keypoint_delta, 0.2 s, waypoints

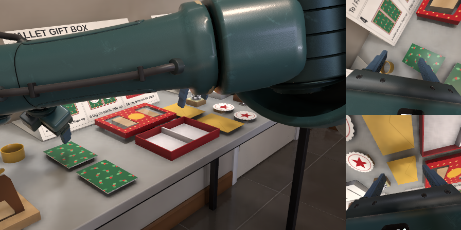R 59 339 977, -21 96 18, -69 -2 -72, 94. L -278 316 725, -16 71 68, 80 50 -33, 80. Base. Camera 398, 0 37 93, 100 1 0

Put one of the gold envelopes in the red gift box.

R499507500506499502499500496 L500500500
